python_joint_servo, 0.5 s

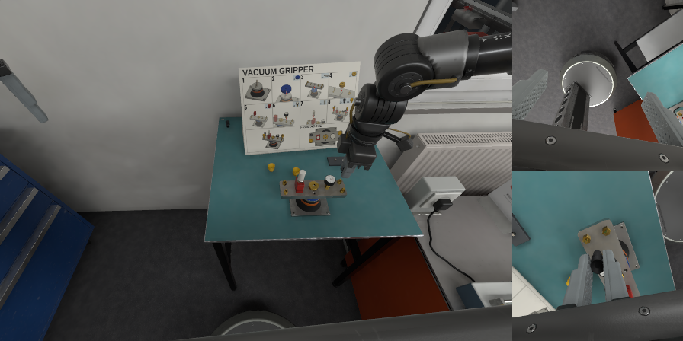R joints 112 38 -120 116 -68 9 89, 479 -278 160, 1 0 -100, -97 24 -1, 14. L joints 161 41 -134 120 -76 47 -168, 390 340 421, 0 0 -100, 61 -79 0, 110. Torso joints 754. Base. Camera 125 -6 624, 63 -5 -78, -9 -100 0
right.servo_j([1.962, 0.662, -2.099, 2.018, -1.186, 0.149, 1.550])
right.gripper.move(0.014)
left.servo_j([2.814, 0.722, -2.330, 2.097, -1.333, 0.819, -2.935])
left.gripper.move(0.110)
torso.move(0.754)
base.move(0.000, 0.000, 0.000)

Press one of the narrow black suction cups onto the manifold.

right.servo_j([1.910, 0.693, -2.112, 2.067, -1.167, 0.078, 1.552])
right.gripper.move(0.013)
left.servo_j([2.815, 0.722, -2.329, 2.100, -1.333, 0.819, -2.932])
